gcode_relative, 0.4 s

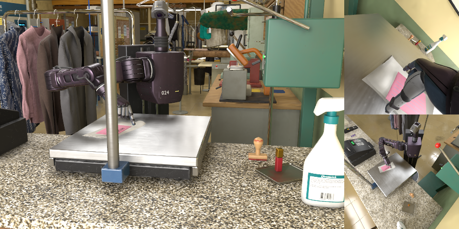R 265 -319 1050, 0 0 -100, 81 58 0, 62, tips 13 -11 103, 13 89 104, 5 37 61, -8 34 54, -19 34 48. Camera 1431 -895 1371, -80 55 -22, 57 82 0

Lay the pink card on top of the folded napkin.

G91 G1 X0.2 Y-0.1 Z50.2 A0.0 B0.0 C0.0 S60.7
M100 (thumb) -0.1 1.2 -0.3
M100 (middle) 0.0 0.0 1.1
M100 (ring) 0.1 -0.1 1.0
M100 (little) 0.8 0.1 1.0
